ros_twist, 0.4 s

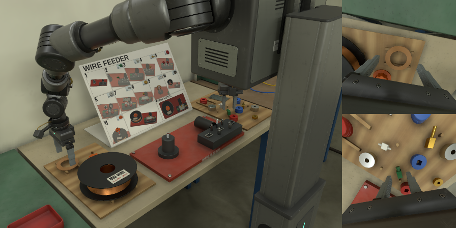R 409 -396 52, 0 0 -100, -62 -78 0, 40. L 573 373 57, 0 0 -100, 100 -3 0, 102. Base. Camera -414 755 731, 65 -61 -46, -69 -73 -1

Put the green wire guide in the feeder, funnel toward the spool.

right_twist: {linear: {x: -0.003, y: 0.000, z: -0.043}, angular: {x: 0.00, y: 0.00, z: 0.00}}
right_gripper: {position: 0.040}
left_twist: {linear: {x: 0.000, y: 0.000, z: 0.000}, angular: {x: 0.00, y: 0.00, z: 0.00}}
left_gripper: {position: 0.102}
cmd_vel: {linear: {x: 0.000, y: 0.000}, angular: {z: 0.000}}
